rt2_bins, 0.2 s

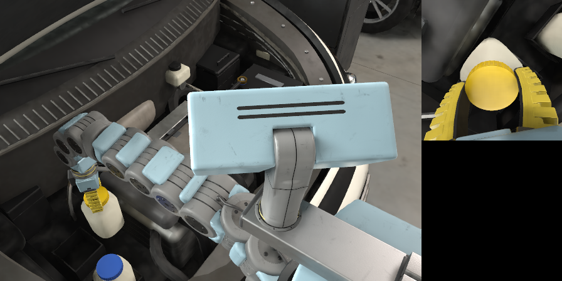R 804 -92 216, -1 0 -100, -77 63 0, 65. Base. Camera 142 223 1135, 41 -55 -73, -81 -58 -2

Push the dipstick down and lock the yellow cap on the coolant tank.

0 128 129 105 128 128 128 102 128 128 128
